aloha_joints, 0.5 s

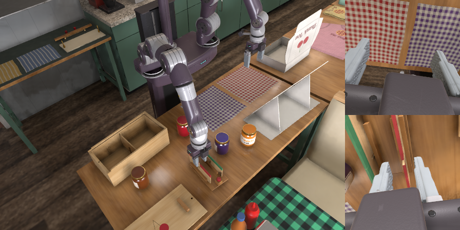R joints 12 54 17 77 0 32 -8, 516 -283 105, 0 0 -100, -6 -100 0, 35. L joints 16 7 15 128 0 31 -16, 329 263 282, 0 0 -100, 0 -100 0, 94. Torso joints 805. Base. Camera 1033 -702 1092, -60 36 -71, 60 79 -10
[0.272, 0.115, 0.259, 2.230, -0.002, 0.537, -0.271, 1.00, 0.204, 0.944, 0.299, 1.335, 0.003, 0.561, -0.144, 0.37, 0.805, 0.000, 0.000, 0.000]

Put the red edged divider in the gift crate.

[0.272, 0.115, 0.259, 2.230, -0.002, 0.537, -0.271, 1.00, 0.207, 1.018, 0.312, 1.291, 0.002, 0.522, -0.153, 0.29, 0.805, 0.000, 0.000, 0.000]
